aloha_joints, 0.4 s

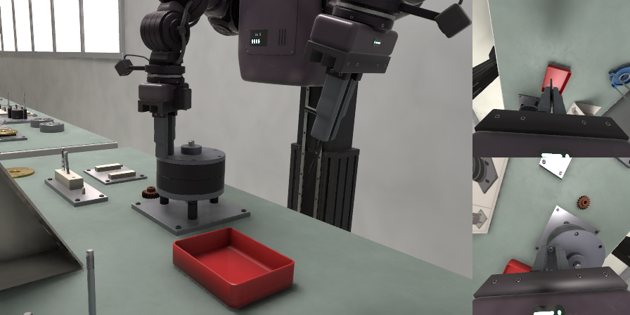R joints 118 -9 -127 85 -50 30 -116, 462 76 133, 0 0 -100, -84 -54 0, 16. L joints 142 70 -144 91 -81 29 24, 460 428 222, 4 -26 -97, 99 14 0, 5. Torso joints 778. Base. Camera 855 725 293, -64 -74 -22, -76 65 4
[2.486, 1.223, -2.506, 1.584, -1.406, 0.512, 0.418, 0.04, 2.061, -0.162, -2.216, 1.492, -0.874, 0.529, -2.025, 0.15, 0.778, 0.000, 0.000, 0.000]

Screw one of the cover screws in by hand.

[2.486, 1.224, -2.506, 1.585, -1.406, 0.512, 0.419, 0.00, 2.059, -0.162, -2.215, 1.492, -0.877, 0.529, -2.017, 0.07, 0.778, 0.000, 0.000, 0.000]
